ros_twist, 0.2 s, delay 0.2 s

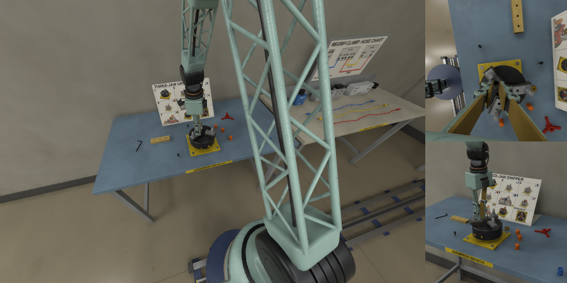R 685 114 148, 1 0 -100, 97 -24 1, 19. Camera 56 190 745, 65 -17 -74, -26 -97 0

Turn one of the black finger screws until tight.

twist: {linear: {x: 0.014, y: 0.003, z: 0.000}, angular: {x: -0.01, y: -0.03, z: 1.52}}
gripper: {position: 0.019}
